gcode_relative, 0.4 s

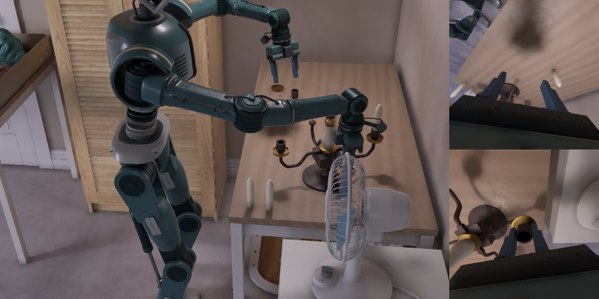R 625 -205 982, 0 0 -100, 14 -99 0, 30. L 451 254 1042, 13 -22 -97, 85 53 -1, 72. Base. Camera 398 -1610 1940, -8 84 -54, 100 7 -3

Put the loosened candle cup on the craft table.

T1 G91 G1 X0.8 Y-0.1 Z-0.4 A0.2 B-0.1 C45.1 S26.3
